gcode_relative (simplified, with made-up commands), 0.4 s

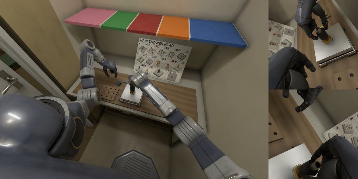R 513 218 122, 3 1 -100, 82 57 3, 21, tips 16 23 125, 15 74 126, 7 45 70, -10 41 62, -22 40 56. L 529 385 155, 0 0 -100, -31 95 0, 20, tips 15 -22 124, 15 -72 125, 6 -43 74, -10 -40 66, -21 -39 60. Camera 103 31 689, 56 23 -80, 39 -92 0

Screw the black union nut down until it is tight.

T1 G91 G1 X0.1 Y-0.2 Z-0.2 A0.0 B0.0 C0.0 S6.8
T1 M100 (thumb) -15.3 11.1 -0.8
T1 M100 (index) 15.1 -11.1 -0.8
T2 G91 G1 X-0.2 Y0.2 Z0.0 A0.0 B0.0 C0.0 S19.7
